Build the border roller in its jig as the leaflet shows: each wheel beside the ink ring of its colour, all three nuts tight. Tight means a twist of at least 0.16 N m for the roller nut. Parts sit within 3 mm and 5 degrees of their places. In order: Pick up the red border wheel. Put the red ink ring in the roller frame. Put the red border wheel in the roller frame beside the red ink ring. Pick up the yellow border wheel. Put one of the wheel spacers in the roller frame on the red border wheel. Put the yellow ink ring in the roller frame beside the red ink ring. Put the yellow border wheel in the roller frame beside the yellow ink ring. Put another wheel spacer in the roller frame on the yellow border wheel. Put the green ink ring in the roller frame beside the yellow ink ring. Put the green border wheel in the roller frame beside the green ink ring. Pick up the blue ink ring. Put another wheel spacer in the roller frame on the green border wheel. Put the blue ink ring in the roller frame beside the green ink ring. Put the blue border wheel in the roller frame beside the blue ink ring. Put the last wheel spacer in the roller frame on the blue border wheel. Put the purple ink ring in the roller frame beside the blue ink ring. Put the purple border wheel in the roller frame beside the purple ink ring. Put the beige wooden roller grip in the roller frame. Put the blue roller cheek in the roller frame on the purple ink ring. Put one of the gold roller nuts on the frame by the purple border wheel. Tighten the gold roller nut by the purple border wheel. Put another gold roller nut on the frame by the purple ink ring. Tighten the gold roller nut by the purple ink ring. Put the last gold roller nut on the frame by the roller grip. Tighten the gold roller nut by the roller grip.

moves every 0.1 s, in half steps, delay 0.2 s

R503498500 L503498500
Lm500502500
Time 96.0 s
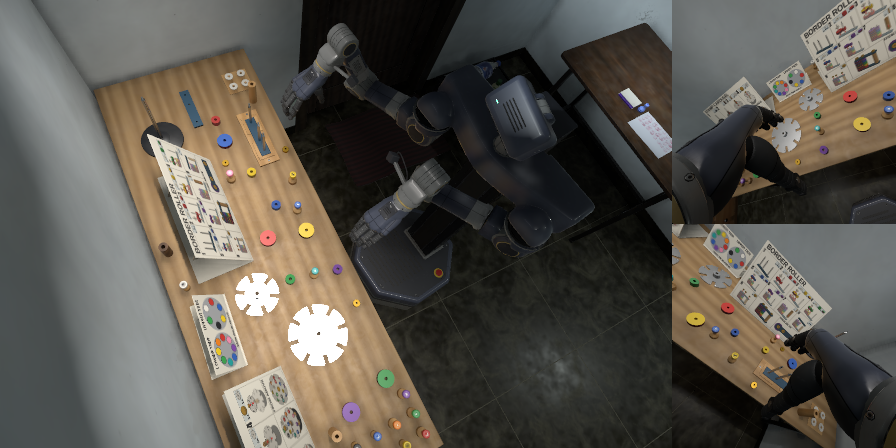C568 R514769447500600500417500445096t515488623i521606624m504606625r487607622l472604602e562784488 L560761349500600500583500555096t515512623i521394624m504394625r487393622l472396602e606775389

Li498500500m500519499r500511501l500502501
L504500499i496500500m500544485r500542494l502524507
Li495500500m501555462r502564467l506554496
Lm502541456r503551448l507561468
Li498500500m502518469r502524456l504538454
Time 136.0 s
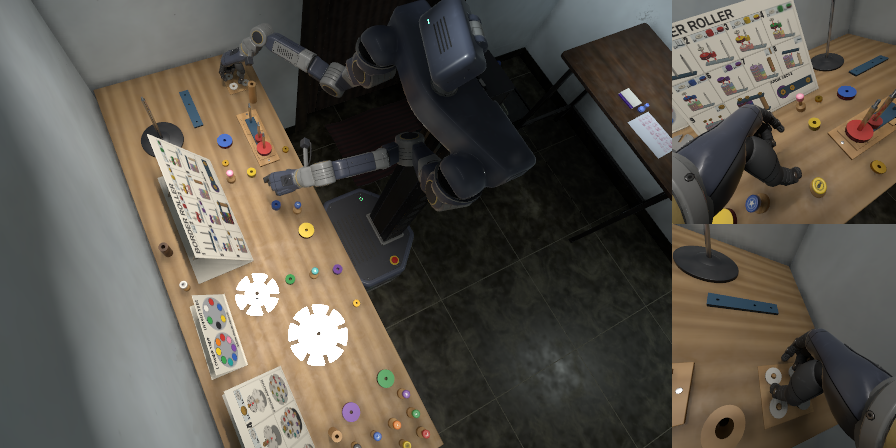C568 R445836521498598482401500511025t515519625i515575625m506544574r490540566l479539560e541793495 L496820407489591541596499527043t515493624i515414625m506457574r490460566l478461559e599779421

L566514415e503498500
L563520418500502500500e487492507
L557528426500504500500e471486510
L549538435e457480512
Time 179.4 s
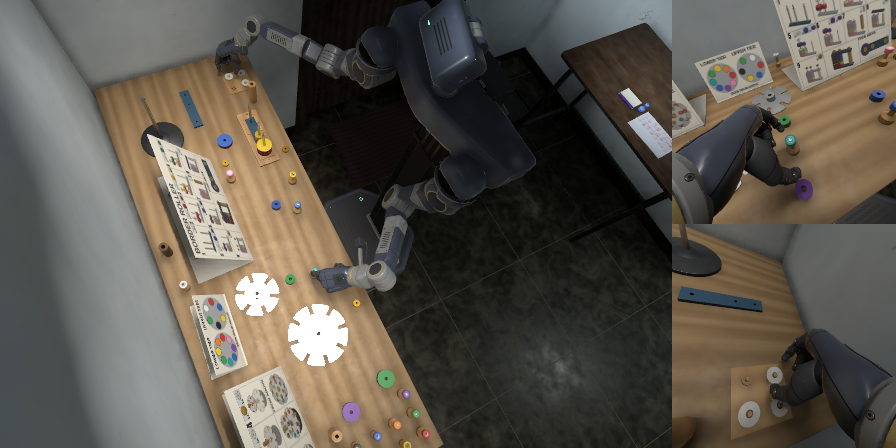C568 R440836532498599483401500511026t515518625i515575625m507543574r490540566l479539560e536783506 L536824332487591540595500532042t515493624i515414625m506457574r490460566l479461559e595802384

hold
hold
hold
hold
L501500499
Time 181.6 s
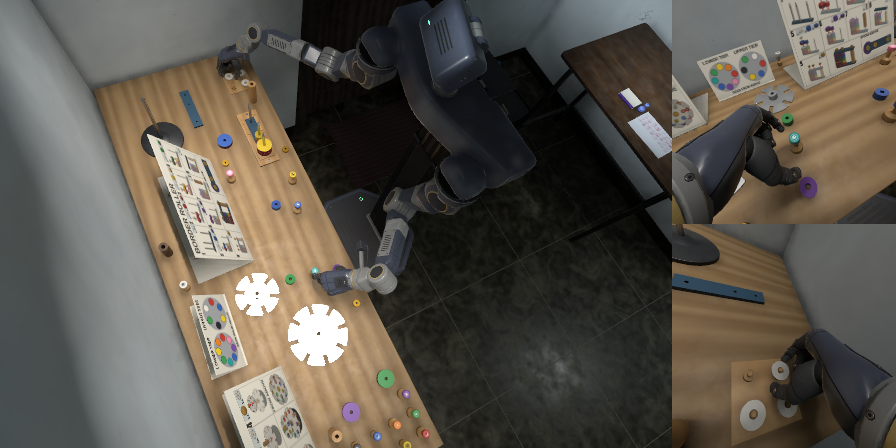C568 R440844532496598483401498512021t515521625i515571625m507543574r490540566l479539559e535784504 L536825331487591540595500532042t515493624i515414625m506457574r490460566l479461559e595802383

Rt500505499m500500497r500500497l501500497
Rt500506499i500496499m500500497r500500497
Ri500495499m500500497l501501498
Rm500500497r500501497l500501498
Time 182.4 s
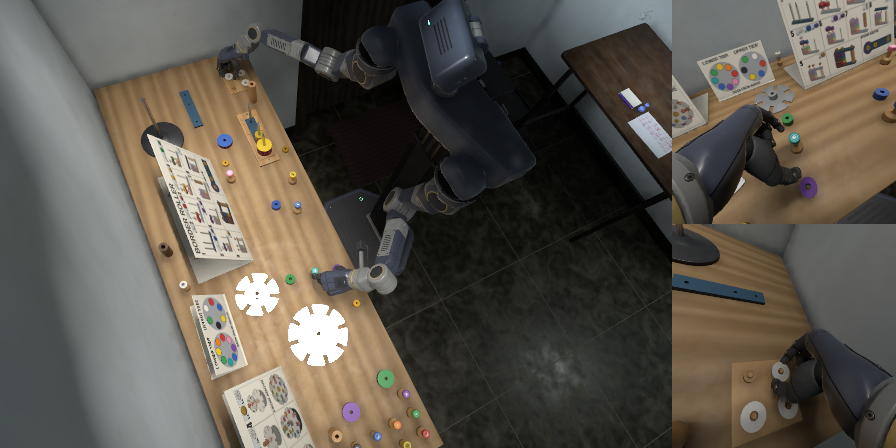C568 R440844532496598483401498512015t515526624i515567625m507544566r490541559l479541553e535784504 L536825331487591540595500532042t515493624i515414625m506457574r490460566l479461559e595802383

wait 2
R501498499
hold
R503496500
hold
Rt500504499
R501496499t499503500i500496500m500500501l500499501
Rm500500502r500500501
R501496499t500503499
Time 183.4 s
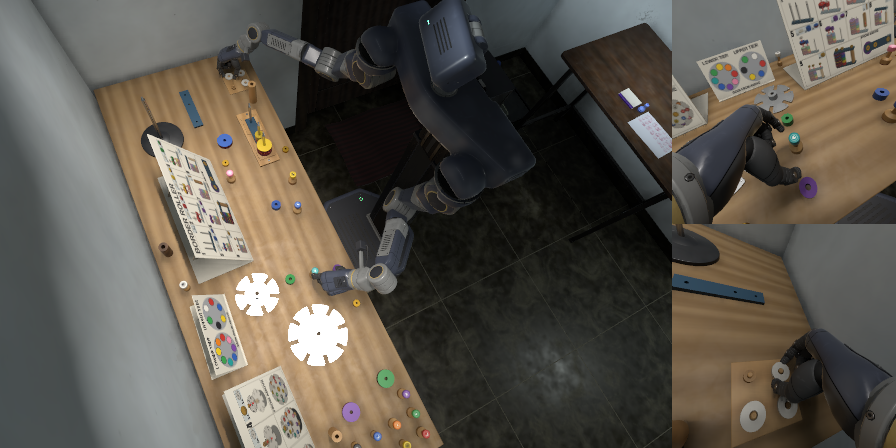C568 R440844532496598483401498512015t515526624i515567625m507544565r490542559l479541553e536785504 L536825331487591540595500532042t515493624i515414625m506457574r490460566l479461559e595802383

R501494499l501500501
hold
hold
hold
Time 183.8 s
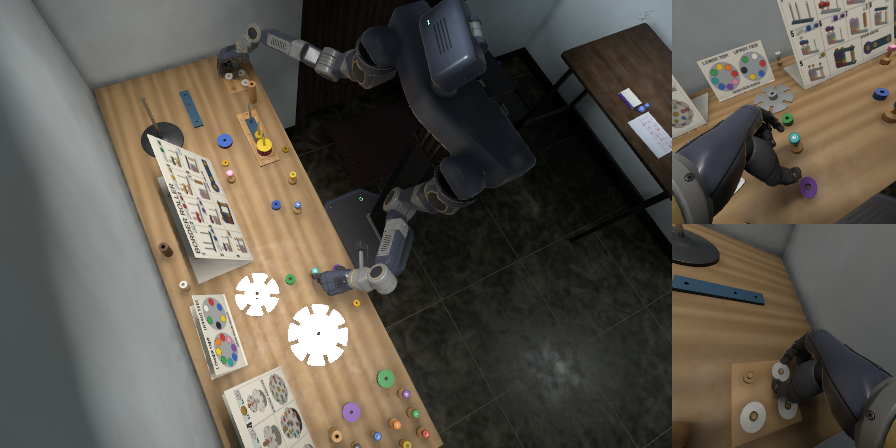C568 R439843532496598483401498512015t515526624i515567626m507544567r490542559l478540554e536785504 L536825331487591540595500532042t515493624i515414625m506457574r490460566l479461559e595802383

R504474499500498500500 L517500477496502498500
R506448497500492500500 L530498450490504498500
R509430492501480501500 L543502428490506501500
R511422485500470500500e500476524 L551510417492506500500e621508389
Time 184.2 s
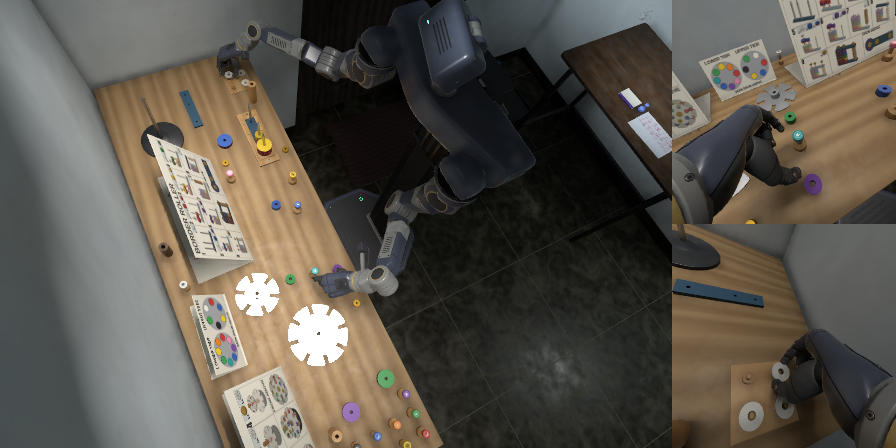C568 R440838532497598483400498509015t515526624i515567626m507544567r490542560l479540554e536784505 L539825326488592537595500530042t515493624i515414625m506457574r490460566l479461559e600804377

R517424471500466500500e500476524 L559512413492504500500e607492398
R521434458499464499500 L556506413491504502500e576482417
R528446445499462499500t500505500i501495499m500499501r500500501 L557510412493504501500e555480430
R534452431499462499500 L559512410493504501500e544476435
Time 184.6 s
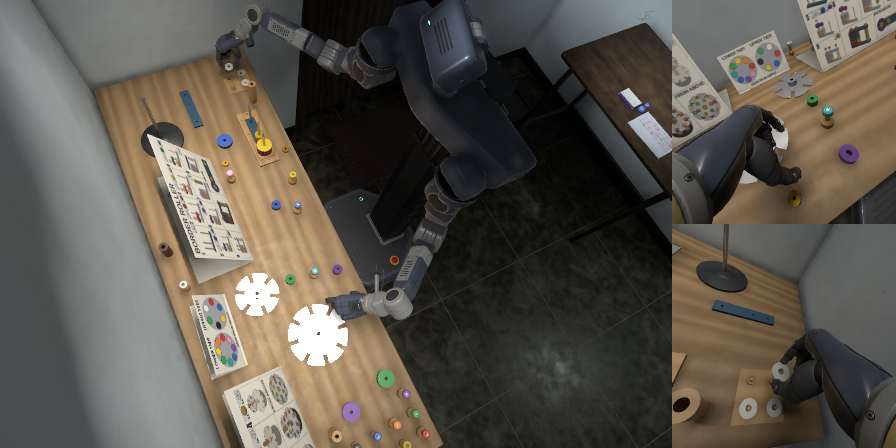C568 R443824527500599483401498488015t515526624i515567626m507544567r490542560l479540554e537781509 L550827309490594532596502526042t515493624i515414625m506457574r490460566l479461559e619804359

R540460420499462499500t500506499i501494498r499500500 L560514409492504500500e538474441
R543466411500462500500t500508498i501492498m500501499r500500499l500500499 L560516409493502498500e532472443
R545474407499462499500m500501498r500500498 L559518410493500498500e526470446
R545478407499462499500 L560520412493500498500e522470447
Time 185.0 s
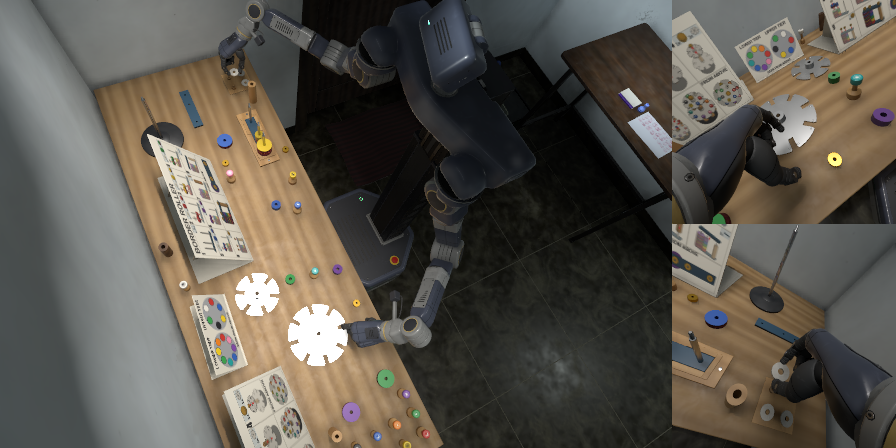C568 R450814511505599484409499460014t515526624i515567625m507543568r490542560l479540554e540781510 L562829289491596527597503523042t515493624i515414625m506457574r490460566l479461559e630799344

R543480408499464499500 L560520415493498495500e516470447
R543480411499464499500 L559520416493498495500e512468448
R542480410499462499500 L556516416492500497500
R542482407499462499500 L553514419492500497500
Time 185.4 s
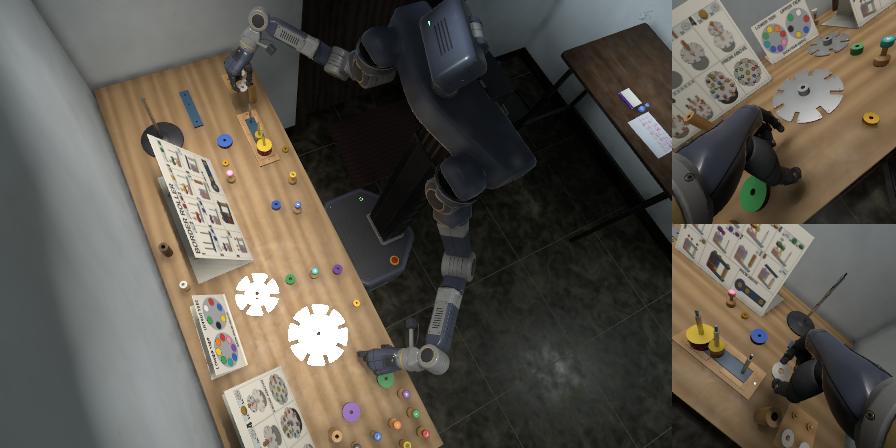C568 R461808488511599487426499433014t514526624i515567625m507544566r490542559l479540553e543786506 L577835266494597522597501523042t515493624i515414625m506457574r490460566l479461559e635790328

R543484408499462499500 L542510434494498497500
R545486413499462499500e493504490 L527506450494498497500
R543492417499462499500e490502493 L514504474496500498500
R540498422500464500500e488504490
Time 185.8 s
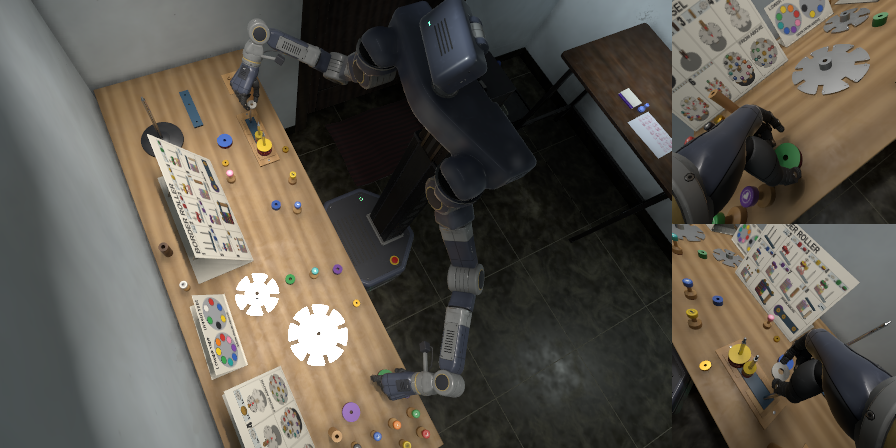C568 R471804468514599491449500414014t514526624i515567625m507544566r490542559l479540553e542788503 L586837251495598518597500524042t515493624i515414625m506457574r490460566l479461559e635782318

R532510435500466500500t501506499i501494499 L501498501
R527522450499468499500t501504499i501495499
R518530470499478499500m500500501r500500501l500500501
R508534488500488500500
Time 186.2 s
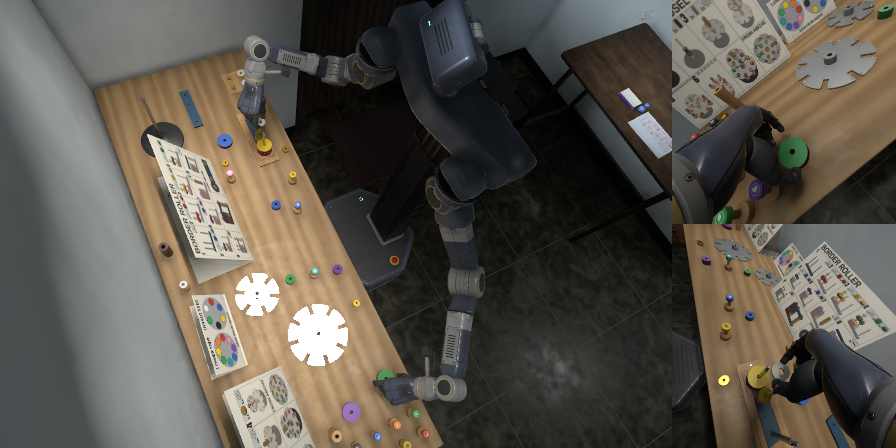C568 R478807453517599496474500403015t515526624i515567625m507544566r490542559l479540553e540789500 L587837250496598517597500524042t515493624i515414625m506457574r490460566l479461559e635782317

R503524497499494501500m500500502
hold
R501500501500500500500
hold
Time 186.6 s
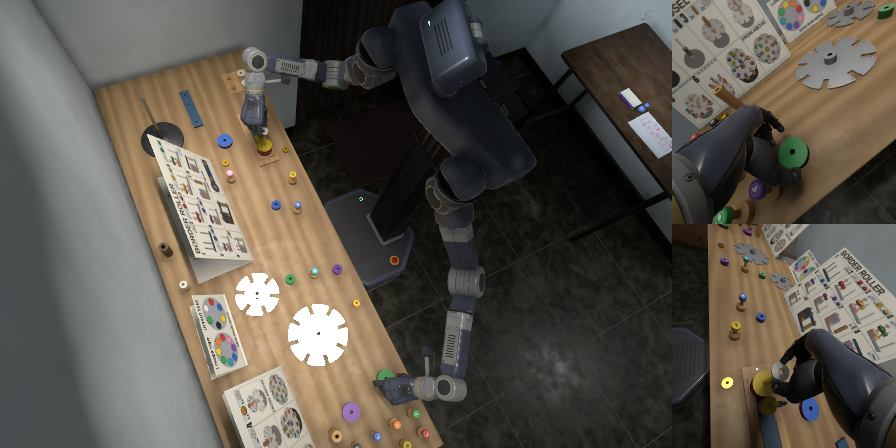C568 R479812451517599496480500402015t515526624i516567625m507544568r490542560l478540554e540791499 L587837250496598517597500524042t515493624i515414625m506457574r490460566l479461559e635782317

hold
R500498503
hold
hold
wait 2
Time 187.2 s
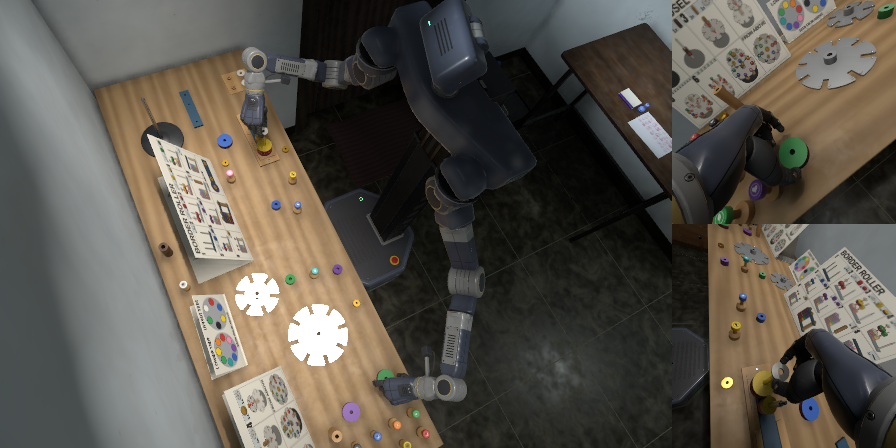C568 R479811451517599496480500402015t515526624i516567625m507544568r490542560l478540554e540790499 L587837250496598517597500524042t515493624i515414625m506457574r490460566l479461559e635782317

hold
R501500504 L501498504
hold
R500500503
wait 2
R501502501
R501504501
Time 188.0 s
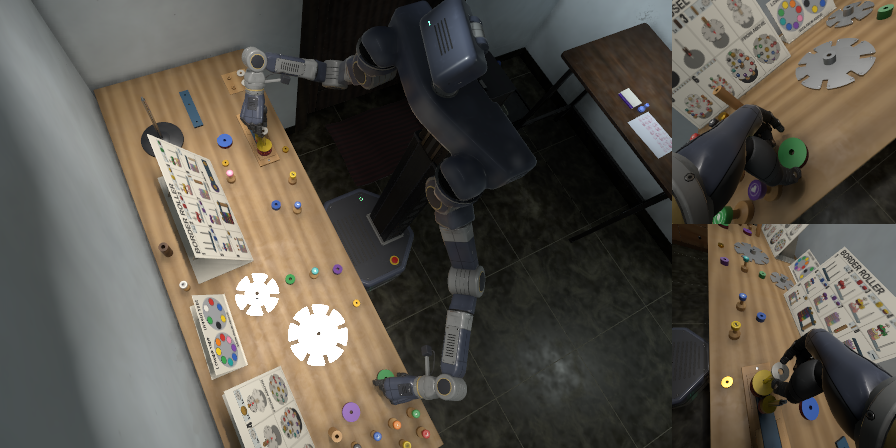C568 R479812451517599496480500402015t515526624i516567625m507544568r490542560l478540554e540790499 L587837250496598517597500524042t515493624i515414625m506457574r490460566l479461559e635782317

R501504501
R503504503
R503506503
R501510501
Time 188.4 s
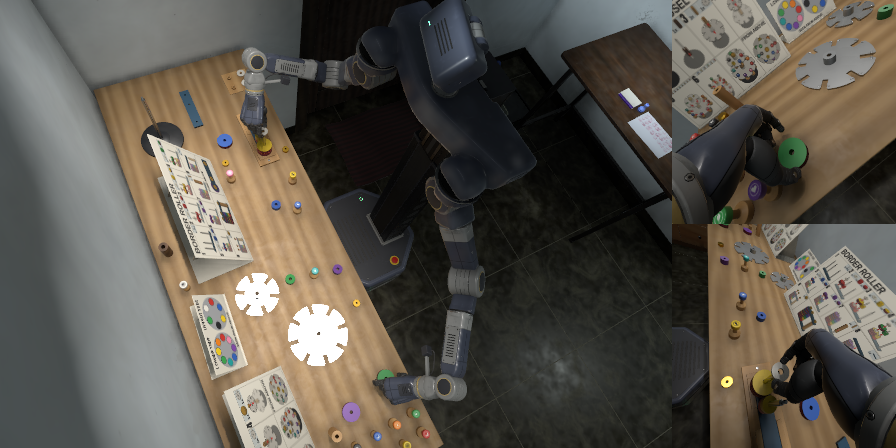C568 R479813451517599496480500402015t515526624i516567625m507544568r490542560l478540554e541791499 L587837250496598517597500524042t515493624i515414625m506457574r490460566l479461559e635782317

R501512501
R501510501
R501510501
R501510501
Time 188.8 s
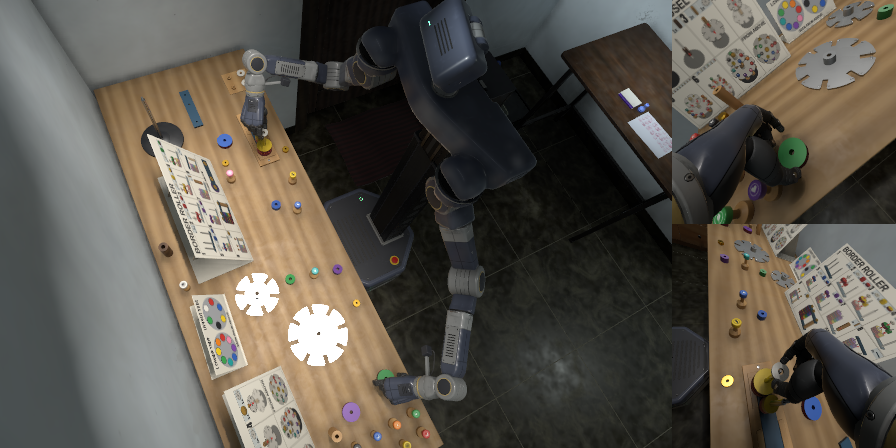C568 R479815451517598496480500402015t515526624i516567625m507544568r490542560l478540554e541791498 L587837250496598517597500524042t515493624i515414625m506457574r490460566l479461559e635782317

R503510503
R500510503
R500508503
R500504500
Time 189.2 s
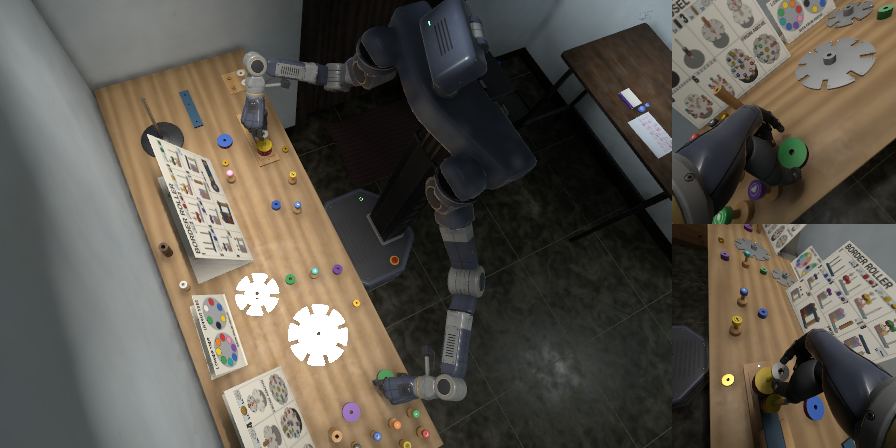C568 R479817452517599496480500402015t515526624i516567625m507544568r490542560l478540554e542792497 L587837250496598517597500524042t515493624i515414625m506457574r490460566l479461559e635782317

R503502500
hold
R503500503
R501500504
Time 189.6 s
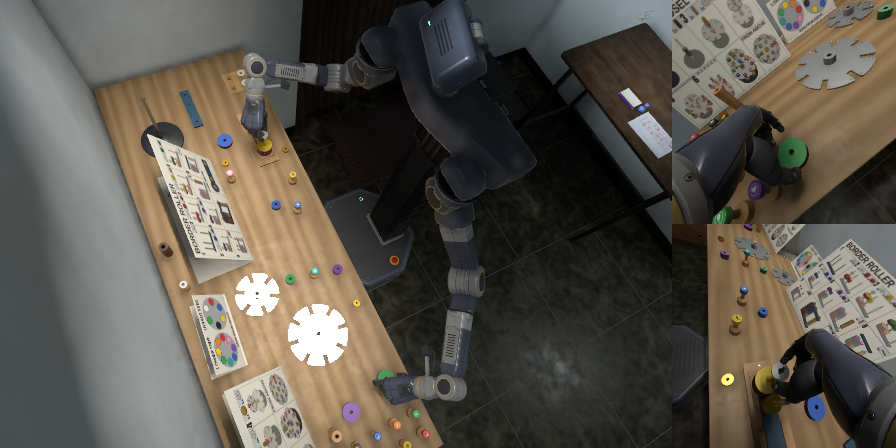C568 R479818451517599496480500402015t515526624i516567625m507544568r490542560l478540554e542792497 L587837250496598517597500524042t515493624i515414625m506457574r490460566l479461559e635782317

R498502504
hold
R499500501
R499502499
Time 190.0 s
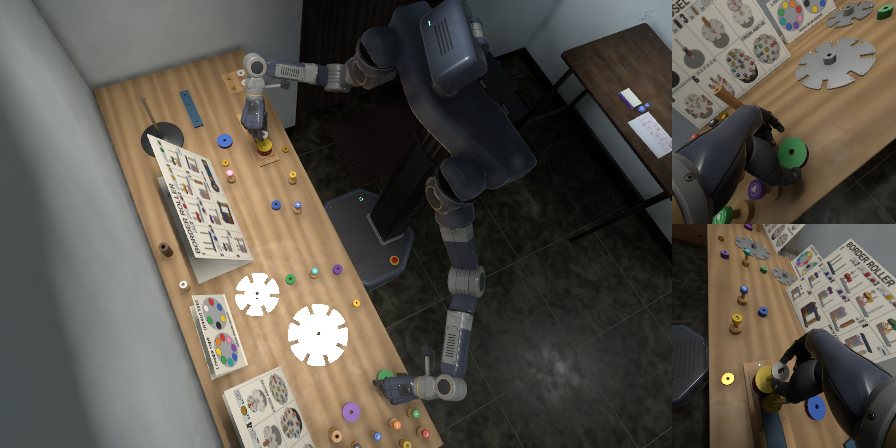C568 R479818452517599496480500402015t515526624i516567625m507544568r490542560l478540554e542792497 L587837250496598517597500524042t515493624i515414625m506457574r490460566l479461559e635782317

R500502497
R503502497
R504502499
R506502503
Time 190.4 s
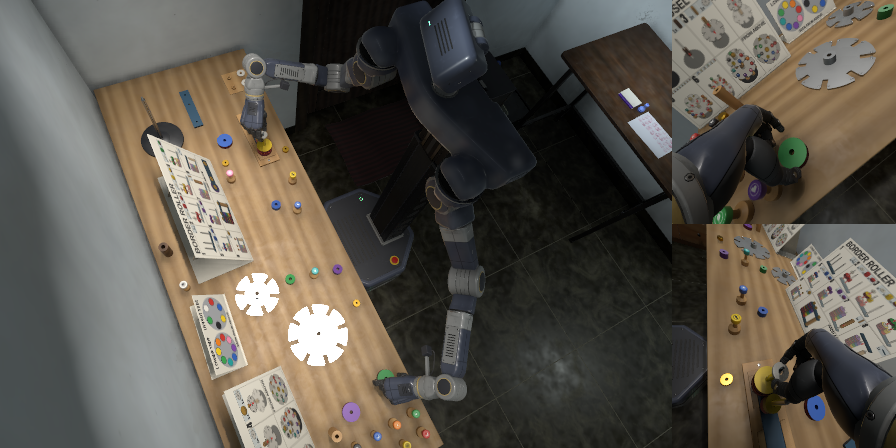C568 R479819451517599496480500402015t515526624i516567625m507544568r490542560l478540554e542792497 L587837250496598517597500524042t515493624i515414625m506457574r490460566l479461559e635782317

R504502504
R503502506
R500502506
R498500504
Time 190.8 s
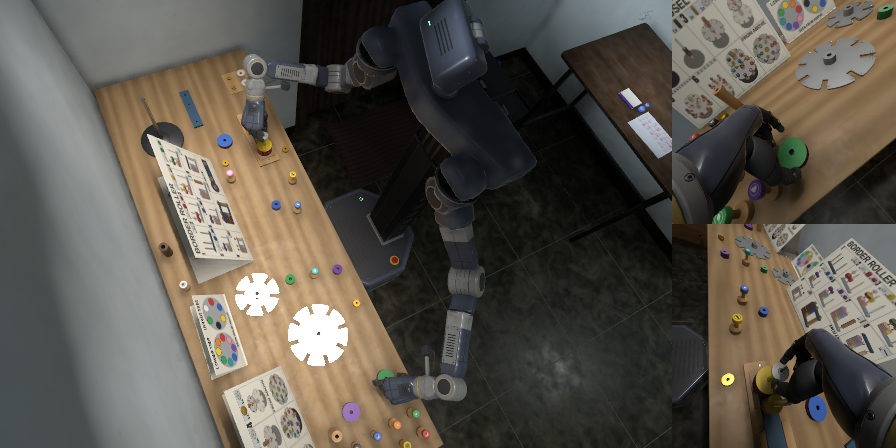C568 R479819451517599496480500402015t515526624i516567625m507544568r490542560l478540554e543793496 L587837250496598517597500524042t515493624i515414625m506457574r490460566l479461559e635782317

R497500503
R500502503
R501502501
hold
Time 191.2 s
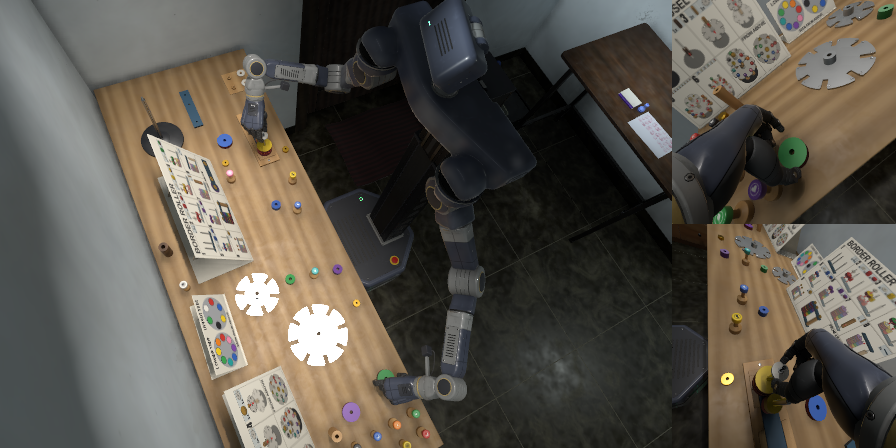C568 R479820451517598496480500402015t516526624i516567625m507544568r490542560l478540554e542793496 L587837250496598517597500524042t515493624i515414625m506457574r490460566l479461559e635782317

hold
R501516501e503500503
R500532500
R501540501
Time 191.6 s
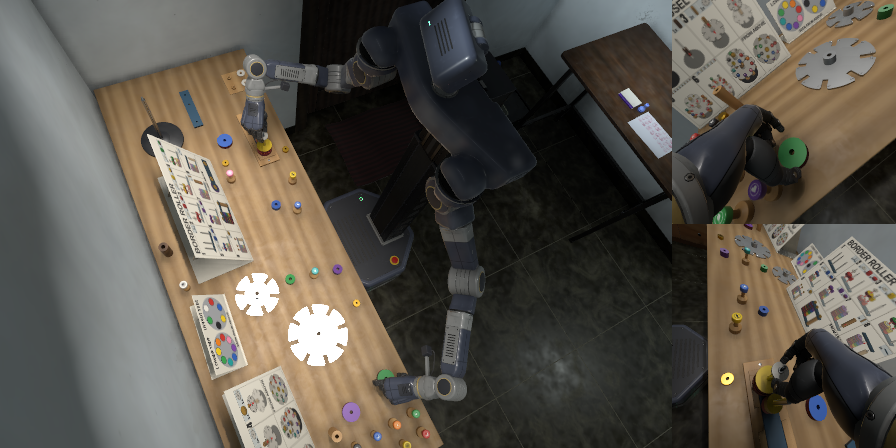C568 R479820451517599497480500402015t516526624i516567625m507544568r490542560l478540554e543793496 L587837250496598517597500524042t515493624i515414625m506457574r490460566l479461559e635782317

R503542503
R501538501
R501528501
R501514501
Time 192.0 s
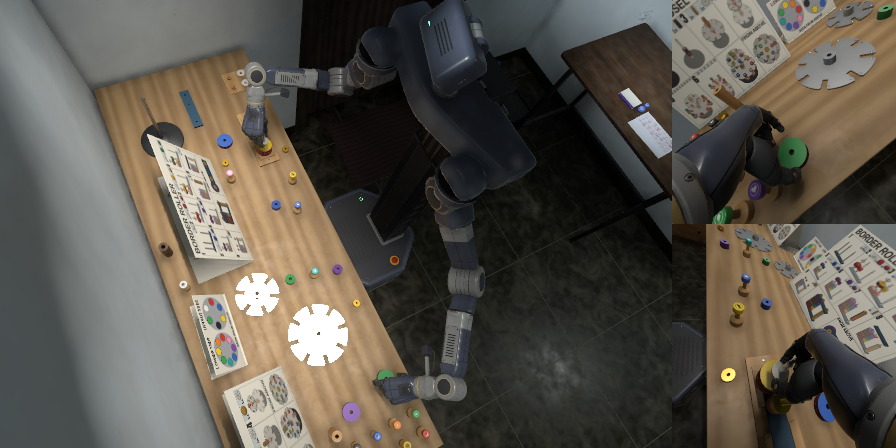C568 R479829451517598496480500402015t516526624i516567625m507544568r490542560l478540554e545794495 L587837250496598517597500524042t515493624i515414625m506457574r490460566l479461559e635782317

R501504501
hold
hold
Rt500504500i500496499r500500501
Rt500501500i500499500r500500501
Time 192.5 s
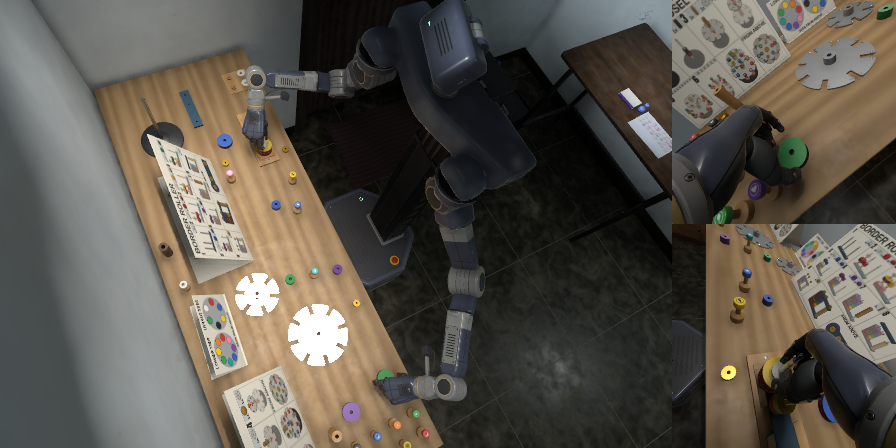C568 R479832451517599496480500402015t515526624i516567625m507544568r490542560l478540554e546795494 L587837250496598517597500524042t515493624i515414625m506457574r490460566l479461559e635782317

Rt500499500i500501500r500500499
Rt500498500i500502500r500500499
Rt500497500i500503500
Rt500495500i500504500
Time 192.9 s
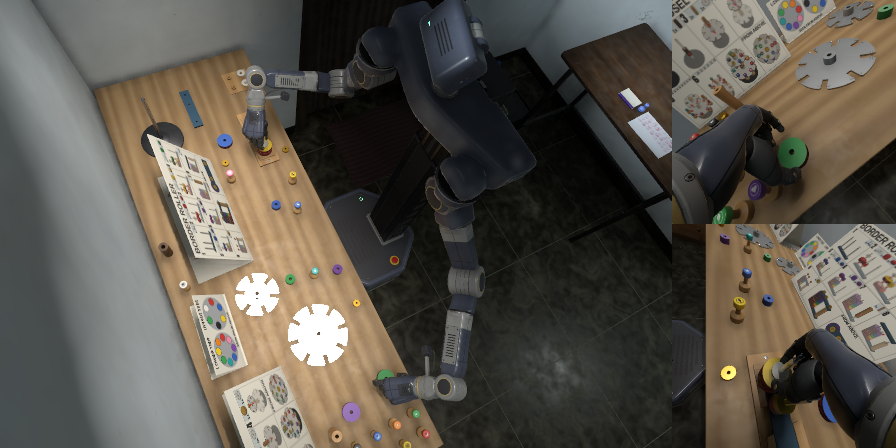C568 R479832451517599497480500402017t515525624i516569625m507544568r490541560l478540554e546795494 L587837250496598517597500524042t515493624i515414625m506457574r490460566l479461559e635782317

Rt500494500i500504500m500499503r500500502l500500502
Rt500495500i500503500m500499504r500499505l501498503
Rt500498500m499500505
Rr500499503l501499503
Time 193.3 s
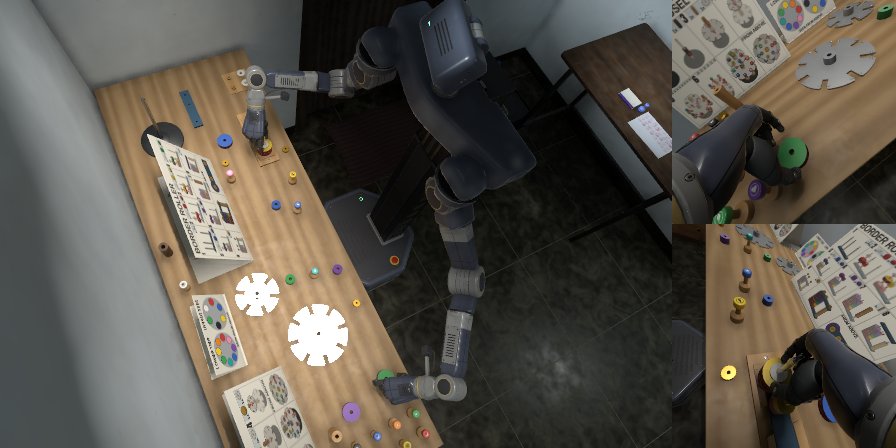C568 R479832451517599497480500402023t515520624i515573625m507544570r490541561l478540555e546795494 L587837250496598517597500524042t515493624i515414625m506457574r490460566l479461559e635782317

Rr500500502
Rm500500501
Rl500500501
hold
R501496501
R501482501
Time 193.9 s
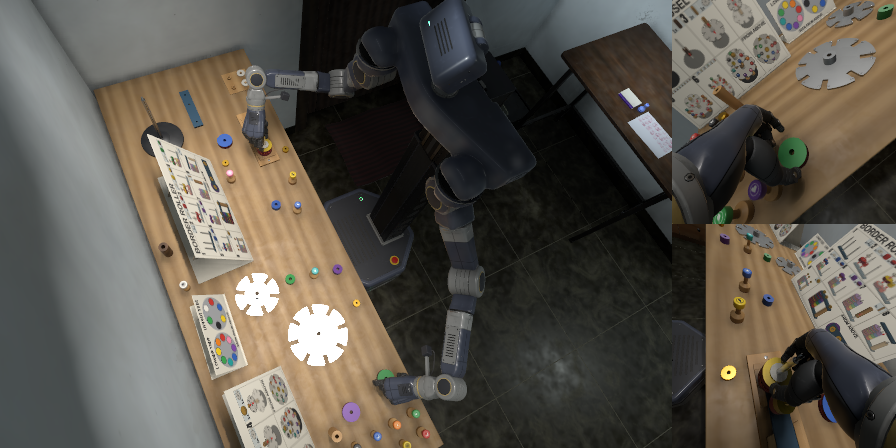C568 R479832451517599496480500402025t515519624i516574625m506544574r490540566l479539559e546795494 L587837250496598517597500524042t515493624i515414625m506457574r490460566l479461559e635782317

R500464503
R501454501
R501450501
R500440503e481480520
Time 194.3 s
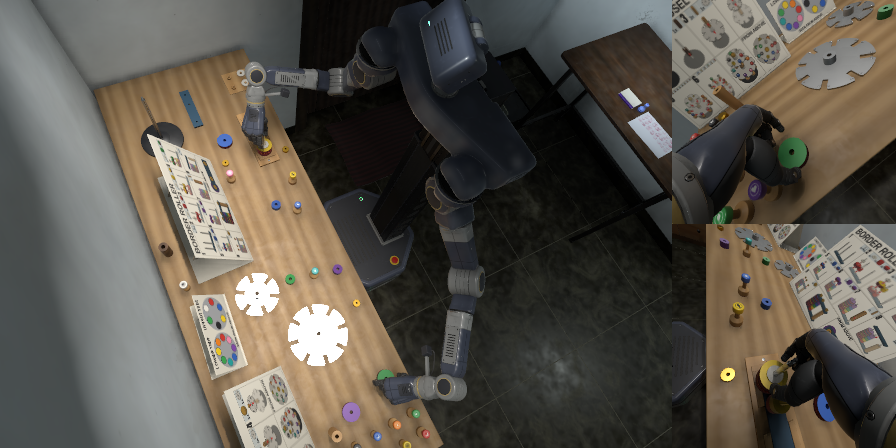C568 R479825451517599497480500402025t515519624i516574625m506544574r490541566l479539559e544794495 L587837250496598517597500524042t515493624i515414625m506457574r490460566l479461559e635782317

R503432500499500499500e476478525
R508434488499500496500
R513444469497502494500
R517466441499502493500
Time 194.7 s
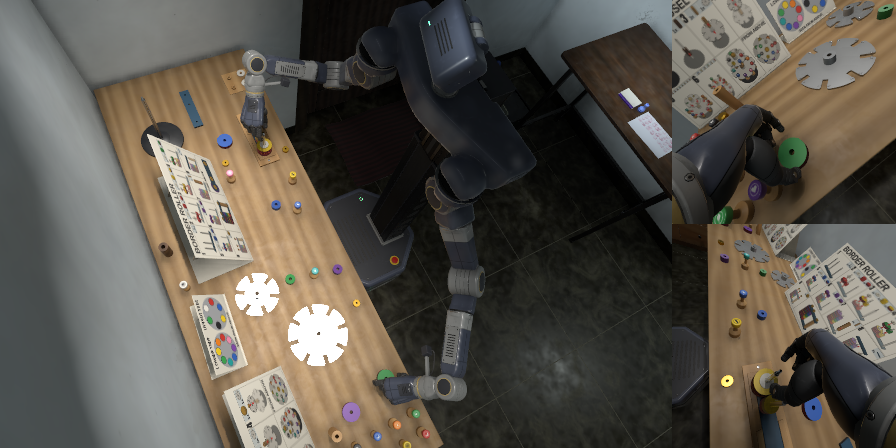C568 R479813451517598496480500402025t515519624i516574625m506544574r490540566l479539559e541791498 L587837250496598517597500524042t515493624i515414625m506457574r490460566l479461559e635782317

R520486416499502493500
R521502405497502494500
R519512406497502494500e483508472
R521516407499502496500
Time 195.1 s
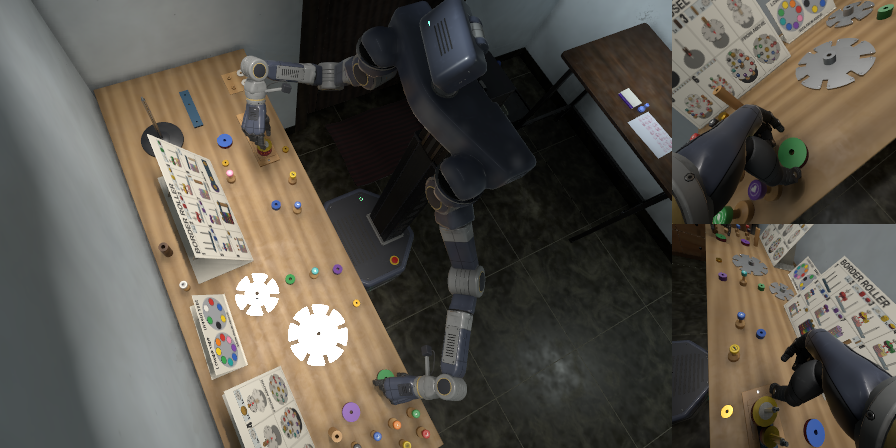C568 R484807433523597495478500402025t515519624i516574625m506544574r490541566l479539559e535791494 L587837250496598517597500524042t515493624i515414625m506457574r490460566l479461559e635782317

R524516408499502496500
R522518406497502497500
R521520405497502497500
R521520407499502496500
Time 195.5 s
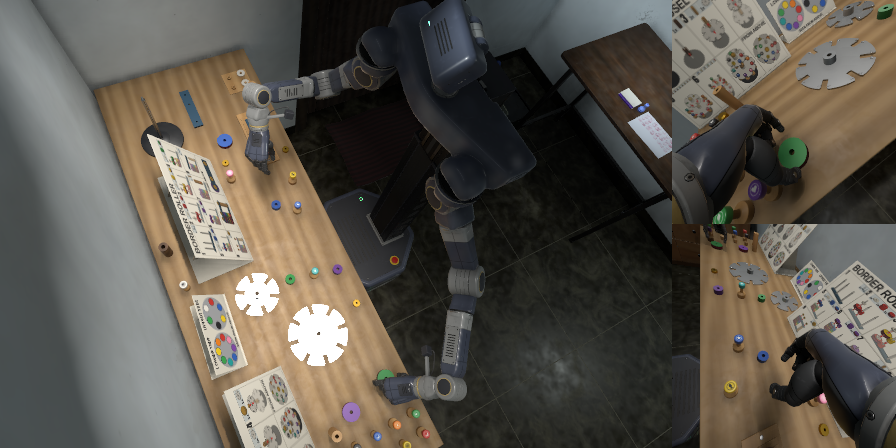C568 R488811411527596494477500403025t515519624i516574625m506544574r490541566l479539559e530793487 L587837250496598517597500524042t515493624i515414625m506457574r490460566l479461559e635782317

R519518409497502494500e469496466
R519518406496502496500e466494463
R518520404497502497500e465494456
R521522405497502497500e468494451
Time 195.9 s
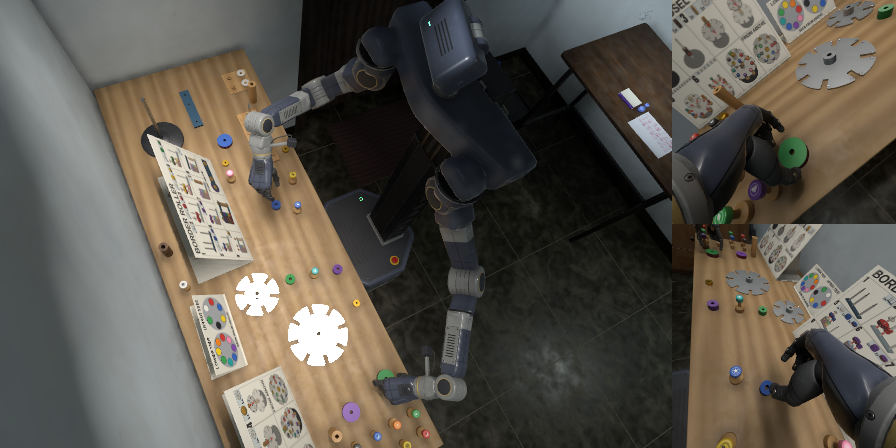C568 R493815390531595493476500403025t515519624i516574625m506544574r490541566l479539559e523792479 L587837250496598517597500524042t515493624i515414625m506457574r490460566l479461559e635782317

R524520405497502497500e471492448
R524520405497504497500e471490442
R524520405496504496500e473488438
R522518406496502496500
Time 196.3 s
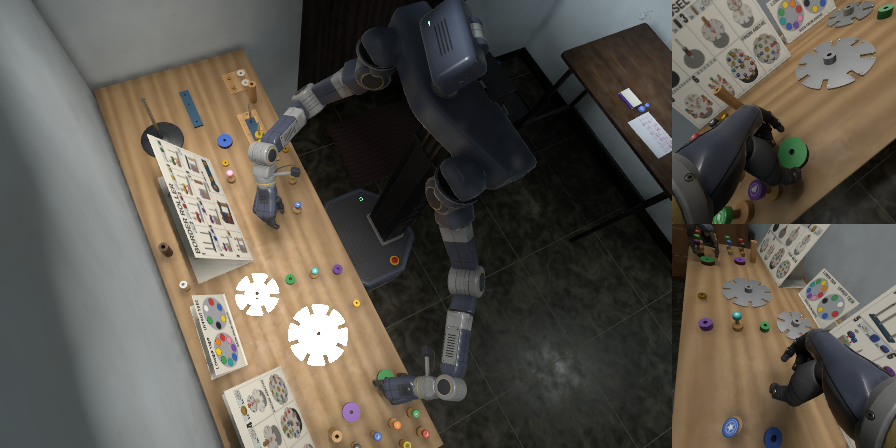C568 R498820367534594492475501403025t515519624i516574625m506544574r490541566l479539559e516790467 L587837250496598517597500524042t515493624i515414625m506457574r490460566l479461559e635782318

R521518407496502496500 L500498503
R521520407497504494500
R521524410497504494500
R517532419
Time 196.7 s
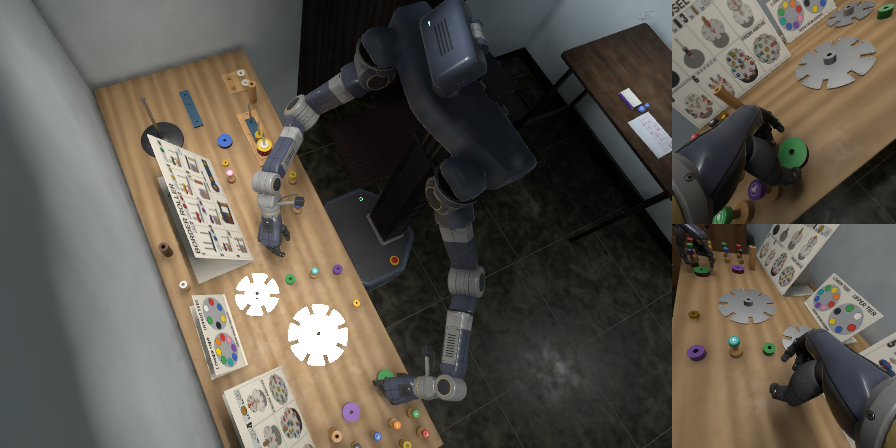C568 R504825346538592490474501404025t515519624i516574625m506544574r490541566l479539559e511787451 L586838250496598517597500524042t515493624i515414625m506457574r490460566l479461559e635782318

R514538430497502497500
R509540456497502497500
R504536483
R499522499497502500500
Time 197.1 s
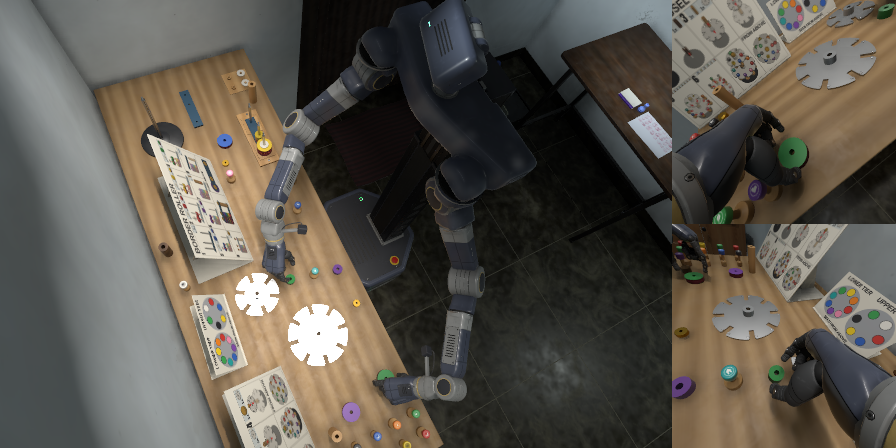C568 R507833330541591489473501404025t515519624i516574625m506544574r490541566l479539559e512784437 L587838250496598517597500524042t515493624i515414625m506457574r490460566l479461559e635782318

hold
R500498503
hold
hold
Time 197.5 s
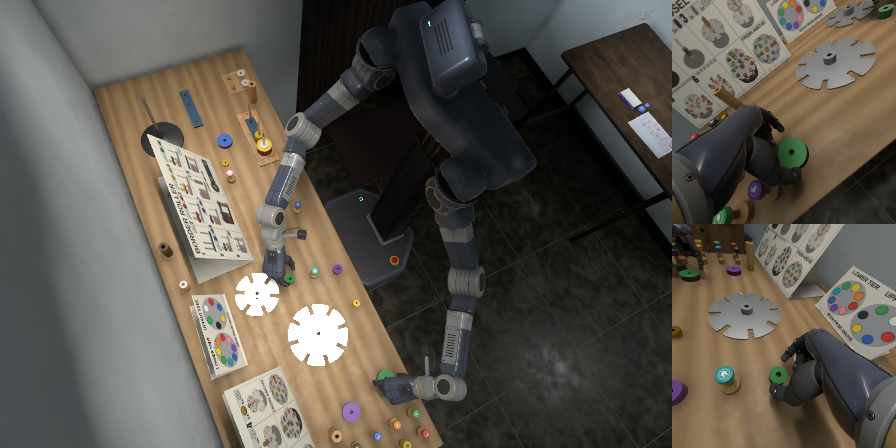C568 R507836329541590488472500404025t515519624i516574625m506544574r490541566l479539559e513784436 L587838250496598517597500524042t515493624i515414625m506457574r490460566l479461559e635782318

R500514500t500496500i500504500
R499528499e500498489
R499532499500502500500t500497500e503498489
R500528500e506500492
R503516503
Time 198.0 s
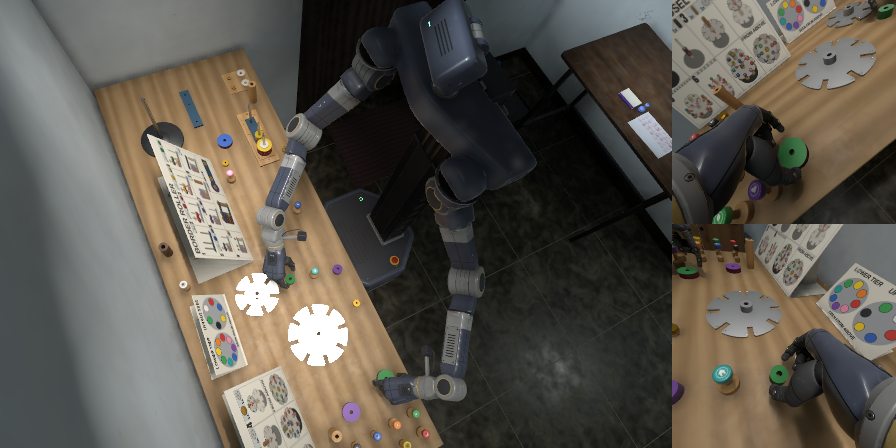C568 R507840329541591488472500404030t515516624i516577625m506544574r490541566l479539559e514784434 L587838250496598517597500524042t515493624i515414625m506457574r490460566l479461559e635782318

hold
R500498503
hold
hold
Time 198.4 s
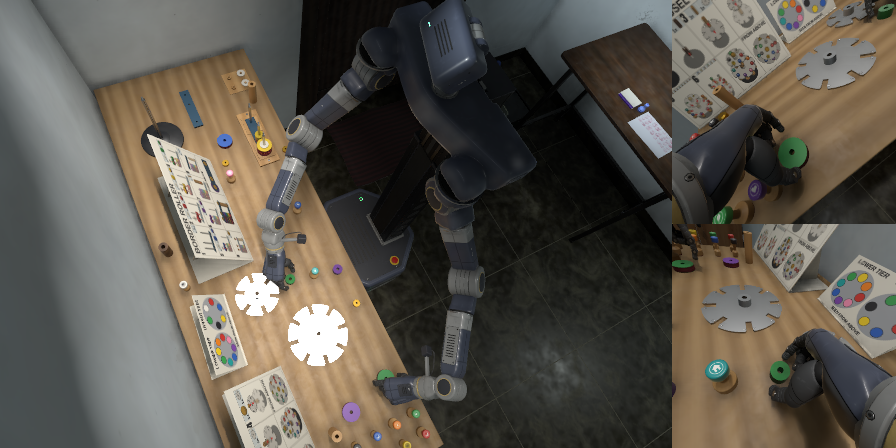C568 R507844329541590488471500404031t515515624i515578625m506544574r490541566l479539559e514785434 L587837250496598517597500524042t515493624i515414625m506457574r490460566l479461559e635782318

R501500501t500505500i500496500
R503500503t500513500i500488500
hold
Rt500501500i500498500
Rt500504499i500495499m500500499r500500499l500501499
Rt501506498i501493498m500500497r500500497l500500497
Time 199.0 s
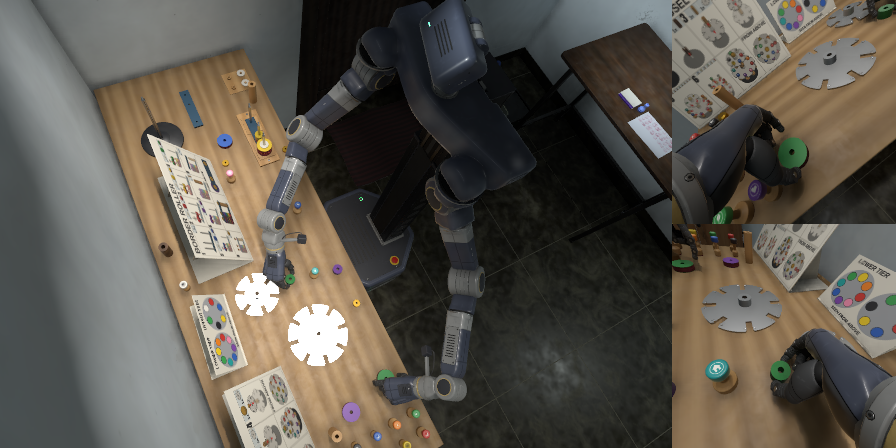C568 R507844329541591488471500404017t515525625i515569626m506544574r490541566l479539559e514785434 L587838250496598517597500524042t515493624i515414625m506457574r490460566l479461559e635782318

Rt501508498
Ri501493499m500500497r500500497l501500497
Rm500500497r500500497l501501498
Rt500506499m500500497l501501498
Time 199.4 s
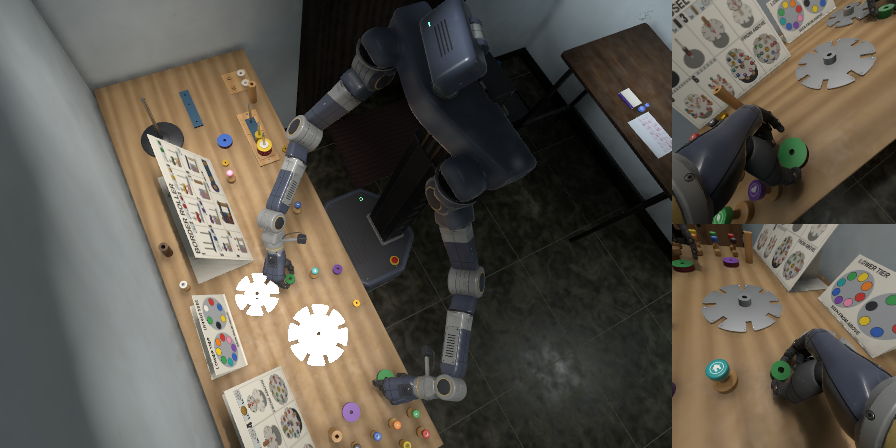C568 R507844329541591488471500404016t515525624i516568625m506544571r491540563l479539557e514785434 L586838250496598517597500524042t515493624i515414625m506457574r490460566l479461559e635782318

Ri500493498m500500497r499500497l500500498
hold
Rm500500497r500501498l500501498
hold
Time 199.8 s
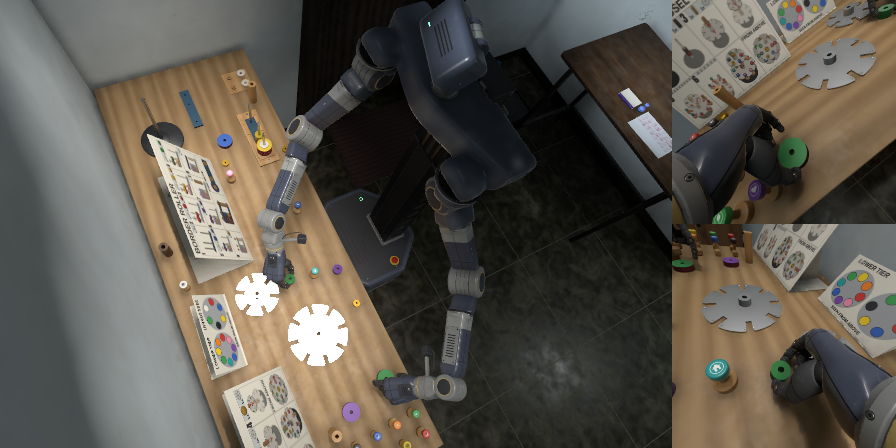C568 R507844329541591488471500404016t515525624i516568626m506544568r490540560l479540554e514785434 L587838250496598517597500524042t515493624i515414625m506457574r490460566l479461559e635782318

L501496501
R500486506t501507499m500501499r499501499l500501499 L501488499
R497474514499504501500 L503484497
R490472534499508501500 L501494499
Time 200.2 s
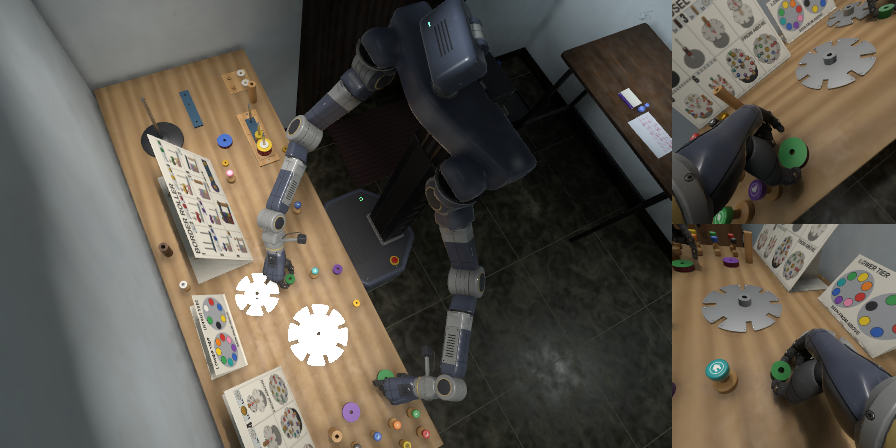C568 R507844329541590488471500404016t515525624i515568625m506544565r490541558l479541553e514785434 L587837250496598517597500524042t515493624i515414625m506457574r490460566l479461559e635782318

R487476553500510500500 L501508501
R483474564500514500500 L501508504
R483470567500516500500
R489476556501514499500
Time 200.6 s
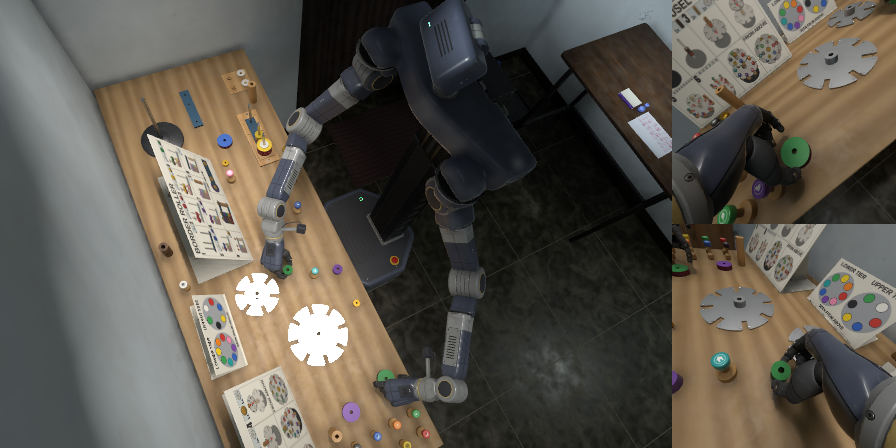C568 R505838337539591485465499406017t515525624i515568625m506545564r490542558l478541552e514788443 L587837249496598517597500524042t515493624i515414625m506457574r490460566l479461559e635781317

R494488541501510499500
R498494521500506500500
hold
R500500503
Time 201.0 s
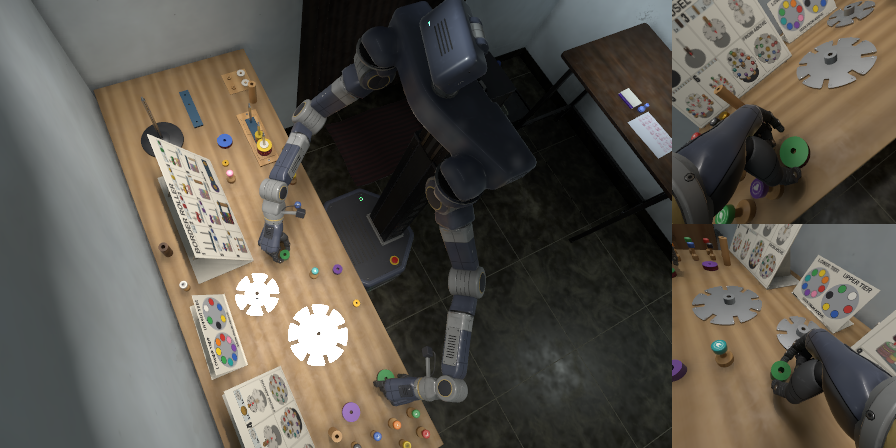C568 R502834347537591480455499411017t515525624i515568625m506545564r490542558l478541552e519793455 L587837249496598517597500524042t515493624i515414625m506457574r490460566l479461559e635782317

hold
hold
hold
hold
L500498503
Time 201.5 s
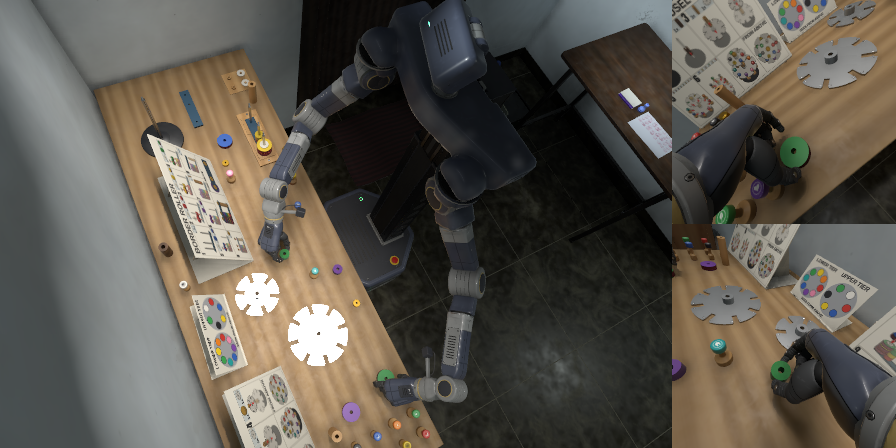C568 R502834347537591481455500411017t515525624i515568625m506545564r490542558l478541552e519793455 L587837249496598517597500524042t515493624i515414625m506457574r490460566l479461559e635782317

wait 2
L501512507t500503500i500497500
L501526510
L501530507499502499500
L501524504e499496496
L501514504500500500500
